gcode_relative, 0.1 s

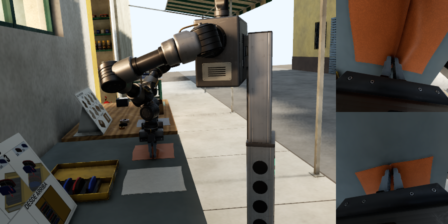R 430 -39 13, 0 -1 -100, -93 -36 0, 10. L 364 130 13, 0 0 -100, -93 -36 0, 7. Base. Camera -175 1354 480, 34 -92 -20, -94 -33 -6

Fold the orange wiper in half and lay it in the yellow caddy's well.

T1 G91 G1 X0.4 Y-0.6 Z0.0 A0.3 B-0.2 C0.0 S4.6
T2 G91 G1 X0.0 Y0.0 Z0.0 A0.0 B0.0 C0.0 S5.4
